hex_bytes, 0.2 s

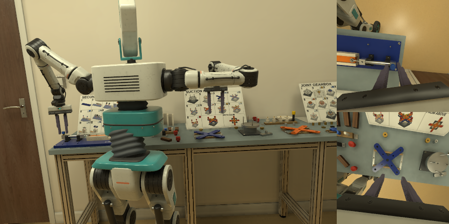R 266 266 1397, 0 100 0, 100 0 -1, 60. L -676 358 1458, -1 100 1, -97 -1 -24, 29. Base. Camera 434, -1 18 98, 100 5 0

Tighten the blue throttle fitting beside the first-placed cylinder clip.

800800800800800800877803800806800804799C61800800800
